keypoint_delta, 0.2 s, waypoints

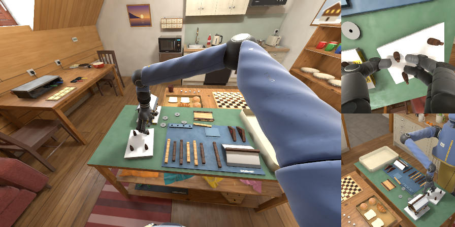R -175 583 524, -7 99 -12, -33 -14 -94, 29, tips 0 -26 158, 15 25 160, -15 25 160. Base. Camera 1478, -1 65 76, 100 2 0

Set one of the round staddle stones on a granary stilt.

R511477510512501522493499488t500490501i500510500m500510500
